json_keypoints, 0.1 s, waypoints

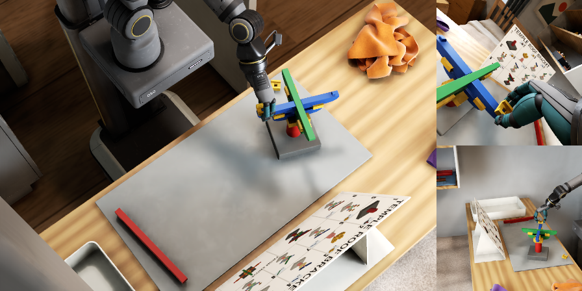R 483 103 1044, -1 -3 -100, 94 -33 0, 29, tips 14 20 106, 18 61 107, 3 60 107. Camera 1000 -398 2268, -37 26 -89, 62 78 -3
{"arm": {"points": [484.5, 106.0, 1163.7, 459.9, 110.9, 1043.8, 505.9, 95.0, 1043.6], "thumb": [13.8, 19.7, 106.3], "index": [17.6, 61.4, 106.6], "middle": [2.9, 60.5, 106.6]}}

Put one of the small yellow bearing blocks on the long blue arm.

{"arm": {"points": [484.8, 106.2, 1172.4, 452.4, 113.8, 1052.6, 514.0, 92.5, 1052.3], "thumb": [12.8, 9.7, 104.3], "index": [17.7, 69.4, 105.6], "middle": [2.9, 70.5, 105.7]}}
